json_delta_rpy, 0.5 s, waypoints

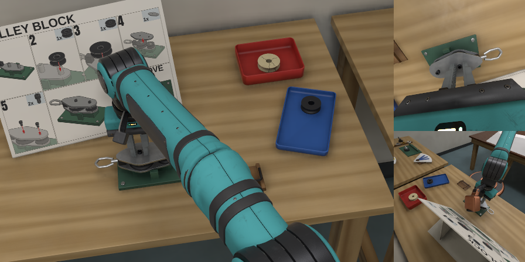R 581 -506 913, 0 0 -100, 93 38 0, 16. Base. Camera 154 231 1877, 25 -63 -74, -95 -30 -6

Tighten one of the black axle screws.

{"arm": {"position": {"x": 0.2, "y": -0.2, "z": 0.7}, "rotation": {"roll": 0.2, "pitch": -0.3, "yaw": 72.8}}}
